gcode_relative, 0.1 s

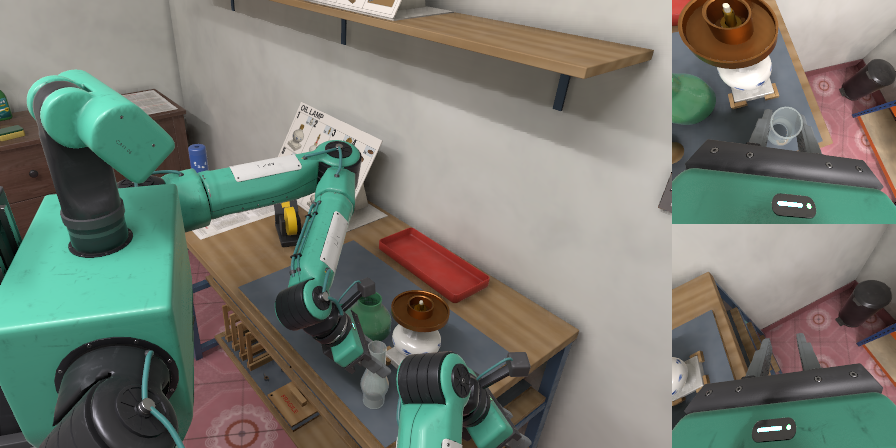R 598 -222 168, 70 4 -71, 5 -100 0, 37. L 465 -3 115, 66 -3 -75, -5 -100 0, 35. Camera 220 -636 821, 21 83 -52, 97 -24 1

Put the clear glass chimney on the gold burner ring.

T2 G91 G1 X0.2 Y0.2 Z1.1 A0.1 B0.1 C0.0 S30.2
